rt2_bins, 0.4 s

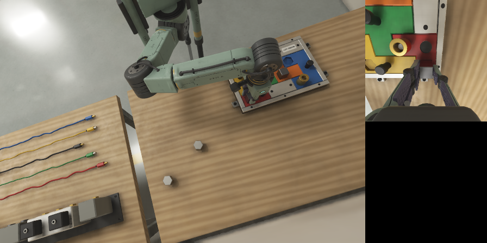R 647 135 58, 0 0 -100, 99 -11 0, 28. Base. Camera 875 -111 769, -33 -3 -94, 38 91 -16

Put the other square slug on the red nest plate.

0 128 128 126 128 128 128 255 128 128 128
